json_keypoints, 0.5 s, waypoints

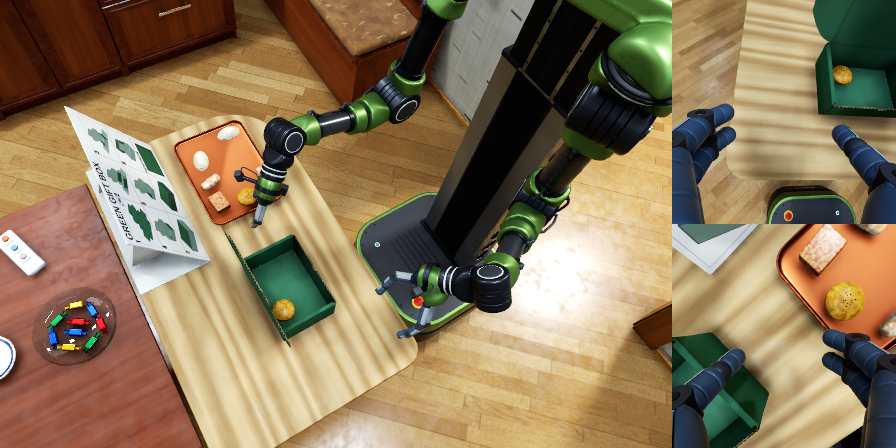R 598 -177 121, 24 -13 -96, -61 -79 -5, 70, tips 0 -44 145, 12 43 146, -12 43 146. L 478 242 204, 64 -10 -76, -7 -100 6, 89, tips 0 54 146, 12 -53 147, -12 -52 147. Base. Camera 848 448 1319, -30 -36 -88, -85 53 7
{"right": {"points": [569.1, -161.3, 235.9, 625.9, -141.7, 122.8, 571.0, -212.7, 118.6], "thumb": [0.0, -44.4, 145.1], "index": [11.5, 42.6, 146.2], "middle": [-11.5, 42.5, 146.3]}, "left": {"points": [401.6, 253.9, 295.3, 474.4, 188.2, 207.2, 482.3, 296.5, 200.3], "thumb": [0.0, 53.5, 145.5], "index": [11.5, -52.6, 146.9], "middle": [-11.5, -52.1, 147.0]}, "base": [0.0, 0.0, 0.000]}

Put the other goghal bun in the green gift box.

{"right": {"points": [572.3, -249.8, 213.3, 627.2, -250.1, 96.6, 544.8, -296.6, 96.3], "thumb": [0.0, -47.0, 145.1], "index": [11.5, 45.1, 146.1], "middle": [-11.5, 45.0, 146.3]}, "left": {"points": [401.6, 253.5, 295.3, 474.4, 187.8, 207.2, 482.4, 296.5, 200.4], "thumb": [0.0, 53.8, 145.5], "index": [11.5, -52.6, 146.8], "middle": [-11.5, -52.5, 147.0]}, "base": [0.0, -0.2, 0.000]}
